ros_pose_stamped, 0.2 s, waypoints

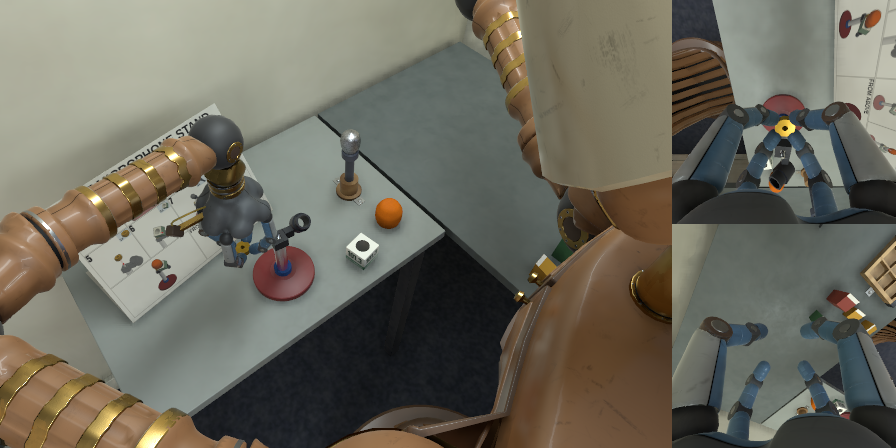R 120 -760 268, 0 0 -100, 31 95 0, 70, tips 0 -45 179, 45 0 179, 0 45 179, -45 0 179. L 592 -7 180, 0 0 -100, 83 56 0, 24, tips 0 24 176, 22 -1 176, 0 -19 175, -21 1 176. Camera 103 276 973, 39 -45 -80, -75 -66 0
right_pose: {position: {x: 0.1201, y: -0.7604, z: 0.2676}, orientation: {x: 0.156, y: 0.988, z: 0.001, w: 0.000}}
right_gripper: {position: 0.0698}
right_thumb: {thumb_x: 0.0000, thumb_y: -0.0449, thumb_z: 0.1786}
right_index: {index_x: 0.0447, index_y: 0.0003, index_z: 0.1788}
right_middle: {middle_x: 0.0004, middle_y: 0.0445, middle_z: 0.1793}
right_ring: {ring_x: -0.0450, ring_y: -0.0002, ring_z: 0.1792}
left_pose: {position: {x: 0.5923, y: -0.0066, z: 0.1799}, orientation: {x: -0.470, y: -0.883, z: -0.002, w: 0.000}}
left_gripper: {position: 0.0238}
left_thumb: {thumb_x: 0.0000, thumb_y: 0.0239, thumb_z: 0.1762}
left_index: {index_x: 0.0222, index_y: -0.0007, index_z: 0.1759}
left_middle: {middle_x: -0.0001, middle_y: -0.0195, middle_z: 0.1755}
left_ring: {ring_x: -0.0209, ring_y: 0.0005, ring_z: 0.1761}

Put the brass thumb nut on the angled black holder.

right_pose: {position: {x: 0.1201, y: -0.7604, z: 0.2678}, orientation: {x: 0.156, y: 0.988, z: 0.001, w: 0.001}}
right_gripper: {position: 0.0700}
right_thumb: {thumb_x: 0.0000, thumb_y: -0.0452, thumb_z: 0.1788}
right_index: {index_x: 0.0444, index_y: 0.0003, index_z: 0.1787}
right_middle: {middle_x: 0.0004, middle_y: 0.0447, middle_z: 0.1792}
right_ring: {ring_x: -0.0447, ring_y: -0.0002, ring_z: 0.1790}
left_pose: {position: {x: 0.5845, y: -0.0483, z: 0.2072}, orientation: {x: -0.461, y: -0.887, z: -0.002, w: 0.000}}
left_gripper: {position: 0.0090}
left_thumb: {thumb_x: 0.0000, thumb_y: 0.0163, thumb_z: 0.1721}
left_index: {index_x: 0.0105, index_y: -0.0005, index_z: 0.1702}
left_middle: {middle_x: -0.0001, middle_y: -0.0090, middle_z: 0.1696}
left_ring: {ring_x: -0.0081, ring_y: 0.0002, ring_z: 0.1692}
